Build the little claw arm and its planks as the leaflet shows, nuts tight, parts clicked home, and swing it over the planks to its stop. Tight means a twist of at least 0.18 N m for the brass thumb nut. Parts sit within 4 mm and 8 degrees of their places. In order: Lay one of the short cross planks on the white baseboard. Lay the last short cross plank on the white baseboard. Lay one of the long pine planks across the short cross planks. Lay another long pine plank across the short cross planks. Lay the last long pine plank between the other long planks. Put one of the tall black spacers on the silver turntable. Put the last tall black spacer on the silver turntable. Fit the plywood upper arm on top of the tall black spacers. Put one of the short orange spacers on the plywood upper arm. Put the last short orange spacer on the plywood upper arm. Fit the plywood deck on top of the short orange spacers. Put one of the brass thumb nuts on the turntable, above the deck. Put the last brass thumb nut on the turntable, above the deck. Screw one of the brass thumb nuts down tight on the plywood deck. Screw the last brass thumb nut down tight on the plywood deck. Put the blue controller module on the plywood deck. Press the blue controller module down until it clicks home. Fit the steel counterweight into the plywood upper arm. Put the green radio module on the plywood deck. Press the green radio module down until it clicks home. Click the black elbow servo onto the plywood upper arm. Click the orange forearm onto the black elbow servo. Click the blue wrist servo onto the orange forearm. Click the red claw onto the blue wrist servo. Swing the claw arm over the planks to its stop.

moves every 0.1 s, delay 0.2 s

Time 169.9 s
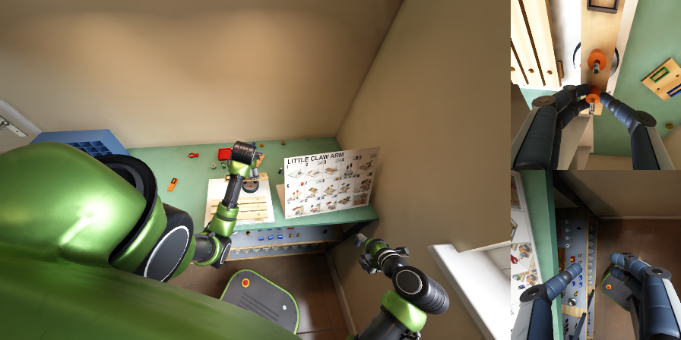C553 R596668283513597522521519404041t500470645i512528647m488529647e539655198 L499664370519598501491500600010t500513646i512484646m488487647e464656284

Lt500499500i500501500m500501500
Lt500501500i500499500m500499500
Lt500502500i500498500m500497500
Lt500503500i500496500m500496500
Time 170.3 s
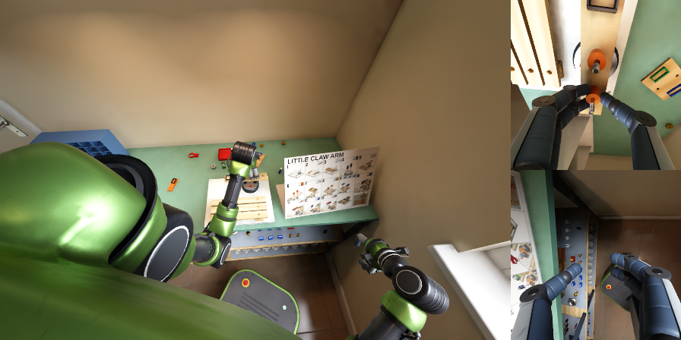C553 R596668283513597522521519404041t500470645i512528647m488529647e539655198 L499664370519598502491500600012t500514646i512483646m488486647e464656284

Lt500504500i500495500m500495500
Lt500508500i500494500m500493500
Li500497500
Li500500501
